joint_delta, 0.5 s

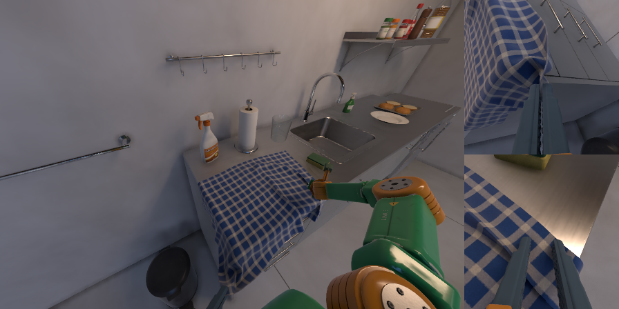R joints 96 82 -144 79 -153 40 118, 323 -595 926, 31 -68 -67, -91 -41 -1, 25. L joints 49 27 -124 128 -27 -59 -166, 221 -72 908, 41 -71 -58, -63 25 -74, 2. Torso joints 877. Head -30 38. Camera 125 -43 1459, 68 -39 -62, -50 -87 0

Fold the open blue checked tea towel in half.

R397413560374547432501499 L501497501498503500500501
